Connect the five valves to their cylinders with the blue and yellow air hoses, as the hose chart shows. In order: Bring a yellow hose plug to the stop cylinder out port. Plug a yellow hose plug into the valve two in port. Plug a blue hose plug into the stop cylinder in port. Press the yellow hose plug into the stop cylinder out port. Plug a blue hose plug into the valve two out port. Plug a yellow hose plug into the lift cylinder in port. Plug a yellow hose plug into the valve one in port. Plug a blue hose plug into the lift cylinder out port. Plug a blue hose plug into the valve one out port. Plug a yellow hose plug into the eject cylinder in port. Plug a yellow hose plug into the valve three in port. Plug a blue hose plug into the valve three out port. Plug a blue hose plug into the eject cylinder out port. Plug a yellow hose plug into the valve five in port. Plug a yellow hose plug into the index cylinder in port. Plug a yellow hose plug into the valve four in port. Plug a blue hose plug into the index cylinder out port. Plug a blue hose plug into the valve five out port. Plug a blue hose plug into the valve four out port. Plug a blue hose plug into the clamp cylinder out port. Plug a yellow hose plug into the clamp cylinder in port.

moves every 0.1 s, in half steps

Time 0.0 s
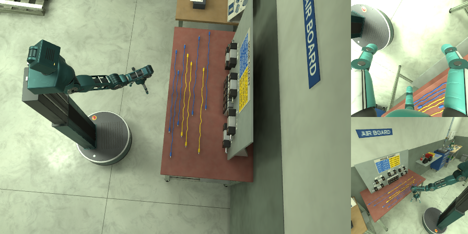C572 R448999474500600500600500510148t500416653i573542653m427542653e412931443

hold
R499500502500502500500t500506500i495497500m505497500
R496502505499504497500t500512500i490494500m510494500
R492504510497508492500t500511500i490494500m510494500
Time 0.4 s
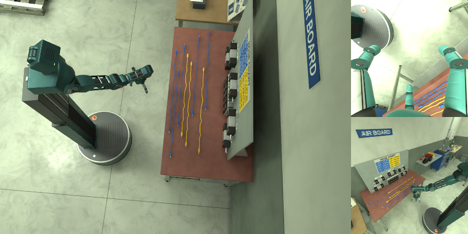C572 R448999475501600499600499508135t500424653i565538653m435538653e411931443

R485506516496514488500t500509500i491495500m509495500
R479506520495520485500t500506500i491495500m509495500
R474506522495524485500t500505500i491495500m509495500
R466502521497526486500t500505500i491495500m509495500
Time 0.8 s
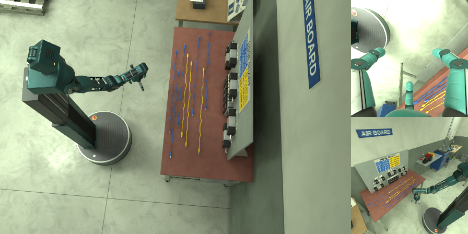C572 R444999479510599495599490495115t500432653i556532653m444532653e403937443

R461498517499528487500t500507500i491495500m509495500
R454494514501528487500t500508500i490495500m510495500
R447488516501528487500t500508500i490494500m510494500
R442484512504530491500t500508500i490494500m510494500
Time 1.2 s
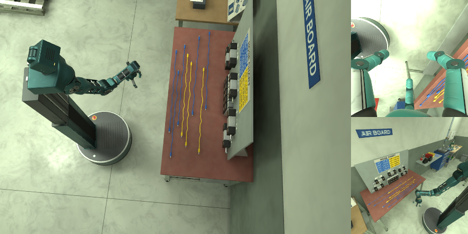C572 R433999482519598492594480472090t500442653i544525653m456525653e391945439

R440484506504530495500t500508500i490494500m510494500
R434482504505530498500t500508500i490494500m510494500
R428478504505530498500t500508500i489494500m511494500
R423474500507530498500t500511500i489494500m511494500
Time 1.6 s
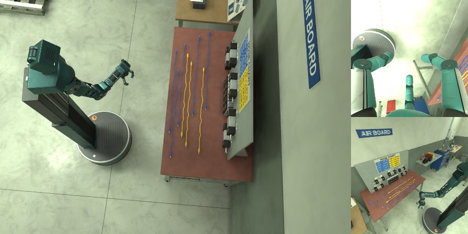C572 R419999483519598491585479451065t500452653i532518653m468518653e379951432

R420472495506528500500t500512500i495497500m505497500
R421470493507528505500t500513500i495497500m505497500
R424468492508526507500t500513500
R425466488509524510500t500504499i492495498m508495498
